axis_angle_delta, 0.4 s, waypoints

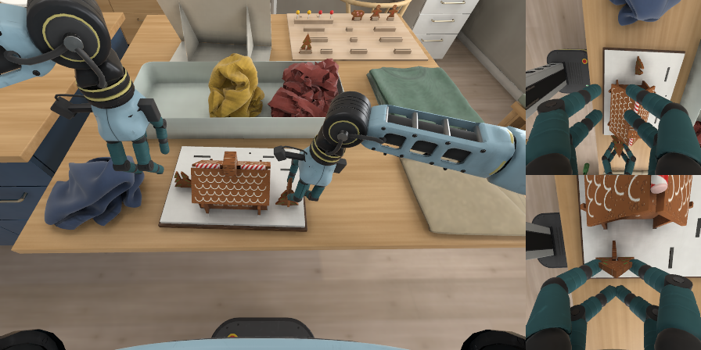R 419 -83 98, 1 23 -97, 100 -3 0, 28, tips 19 -20 131, 19 25 131, -19 9 129, -19 -3 129. L 400 201 240, 0 0 -100, 100 0 0, 28, tips 19 22 131, 19 -22 131, -19 -22 131, -19 22 131. Base. Head 0 55. Camera 126 1 580, 57 0 -82, 0 -100 0

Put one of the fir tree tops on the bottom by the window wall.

right position: -0.1 0.0 -0.6; gripper: 1.3; thumb: 0.0 0.7 -0.2; index: 0.0 -1.4 -0.4; middle: 0.0 -0.9 -0.4; ring: 0.0 0.8 -0.4
left position: 0.0 0.0 0.0; gripper: 2.8; thumb: 0.0 0.1 0.1; index: 0.0 0.0 0.0; middle: 0.0 0.0 0.0; ring: 0.0 0.0 0.0
base: 0.0 0.0 0.0
